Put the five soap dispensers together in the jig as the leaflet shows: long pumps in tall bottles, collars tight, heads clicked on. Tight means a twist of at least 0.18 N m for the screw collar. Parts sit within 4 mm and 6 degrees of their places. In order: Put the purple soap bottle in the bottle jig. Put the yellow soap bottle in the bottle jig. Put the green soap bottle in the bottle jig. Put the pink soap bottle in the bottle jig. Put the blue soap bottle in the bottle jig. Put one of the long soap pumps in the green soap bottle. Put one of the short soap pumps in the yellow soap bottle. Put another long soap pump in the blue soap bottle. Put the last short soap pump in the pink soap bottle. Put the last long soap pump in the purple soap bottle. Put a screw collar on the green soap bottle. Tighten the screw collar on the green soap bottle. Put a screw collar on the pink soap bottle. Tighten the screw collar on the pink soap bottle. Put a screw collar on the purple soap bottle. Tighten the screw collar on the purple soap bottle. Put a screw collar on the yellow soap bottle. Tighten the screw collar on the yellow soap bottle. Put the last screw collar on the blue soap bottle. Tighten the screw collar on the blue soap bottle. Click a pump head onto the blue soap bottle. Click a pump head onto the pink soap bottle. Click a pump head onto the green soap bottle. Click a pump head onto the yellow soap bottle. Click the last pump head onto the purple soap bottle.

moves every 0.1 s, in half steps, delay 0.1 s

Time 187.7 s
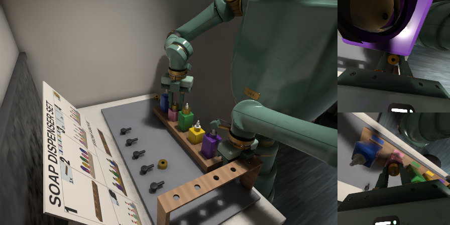C533 R511600413501600500589500454029e510550485 L552621349500600500588500548029e601551298

R500500500500608500500e500500500
R500500500502608501500
R500500500502608501500
R500500500499608502500
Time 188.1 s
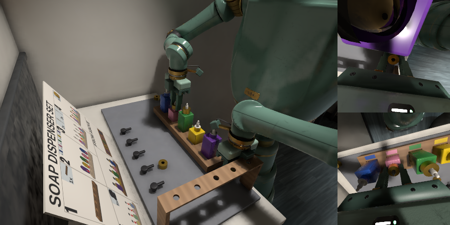C533 R511600413501600500530500405029e510550485 L552621349500600500588500548029e601551298

R500500500499608502500e500498503
R500500500500608500500
R498500499500610500500
R498500499500608500500
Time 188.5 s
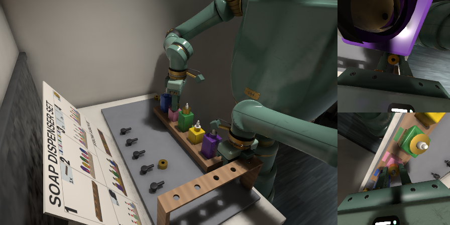C533 R511600413500600500463500407029e509549485 L552621349500600500588500548029e601551298

R500500500500608500500e500500500
R500500500500608500500
R500500500500608500500
R500500500500608500500
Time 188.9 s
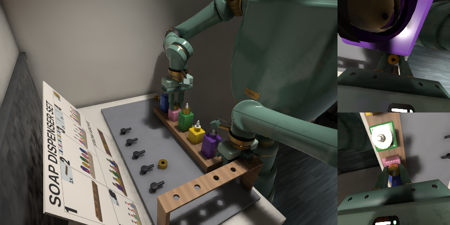C533 R511600413500600500405500470029e509548485 L552621349500600500588500548029e601551298

R500500500500608500500e500500500
R500500500500608500500
R500500500500608500500
R500500500500608500500
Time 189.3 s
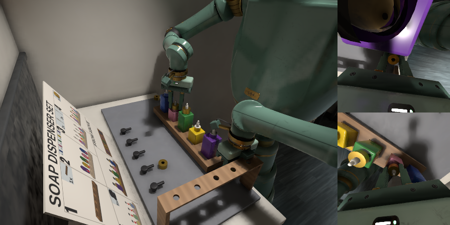C533 R511600413500600500412500547029e508548485 L552621349500600500588500548029e601551298

R500500500500606500500
R500500500500608500500e501500498
R500500500500608500500
R500500500500608500500
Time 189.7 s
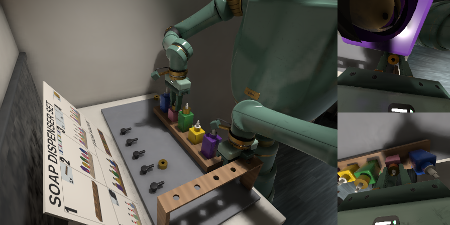C533 R511600413500600500470500596029e508547485 L552621349500600500588500548029e601550298

R500500500500608500500
R500500500500600500500
R500500500500564500500
R500500500499524502500
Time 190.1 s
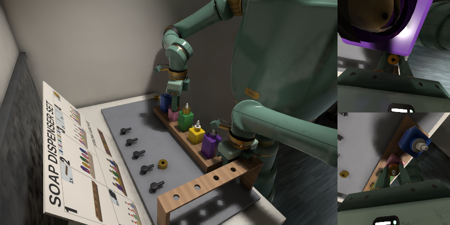C533 R510600413500600500535500594029e507546485 L552621349500600500588500548029e601550298

hold
hold
R500500500500500500515
R501500498500500500511
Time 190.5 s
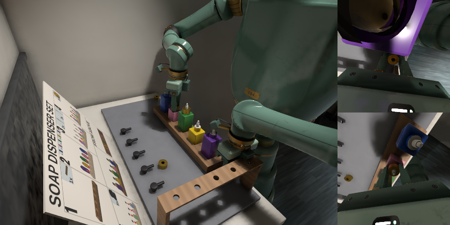C533 R510601413500600500537500593041e507546485 L552621349500600500588500548029e601550298

hold
R500498500
R500498500500492500500
R500498500500456500500e504508501
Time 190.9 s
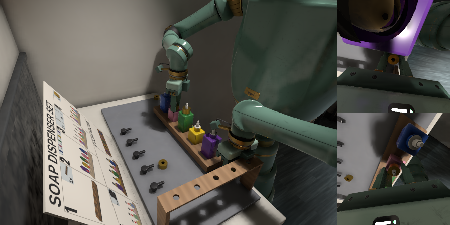C533 R510600413500600500536500593040e507546485 L552621349500600500588500548029e601550298

R502500501500418500500
R502500501500396500500
R500500500500392500500
R500500500500392500500
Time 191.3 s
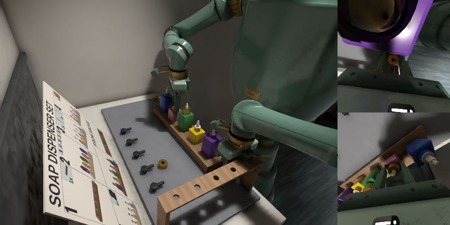C533 R510600413500600500469500595040e508547485 L552621349500600500588500548029e601551298

R502500501500392500500e506506500
R502498501500392500500
R500498500500392500500
R500500500500392500500
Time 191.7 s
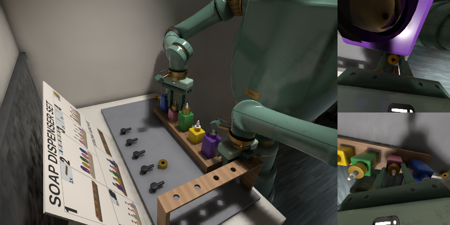C533 R511600413500600500411500545040e508547485 L552621349500600500588500548029e601550298

R500500500500392500500e504508498
R500500500500392500500
R503500500500392500500
R502498501499392502500
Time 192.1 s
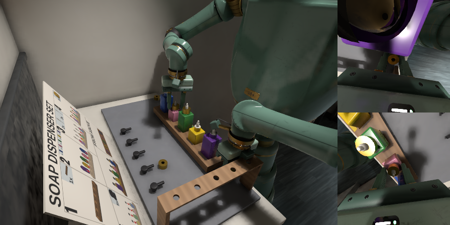C533 R511601413501600500405501469040e509548485 L552621349500600500588500548029e601551298

R500498500499392502500
R500500500500394500500e506506500
R500500500500392500500
R502500501500392500500
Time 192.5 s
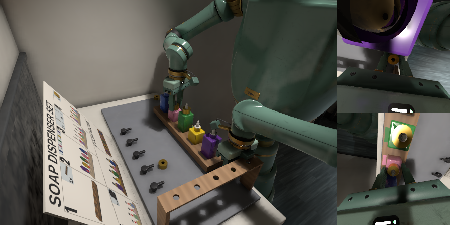C533 R511600413501600500455500411040e510549485 L552621349500600500588500548029e601550298

R502500501499392502500
R500500500499392502500e504506498
R500498500500392500500
R502498501500392500500
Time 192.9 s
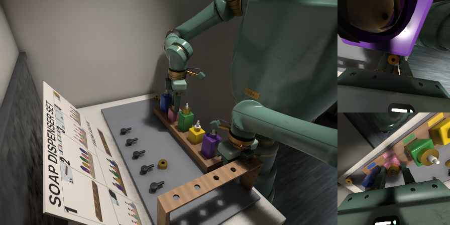C533 R511600413501600500531500405040e510550485 L552621349500600500588500548029e601551298

R500500500500392500500
R500500500500394500500e506508500
R500500500500392500500
R502500501499392502500
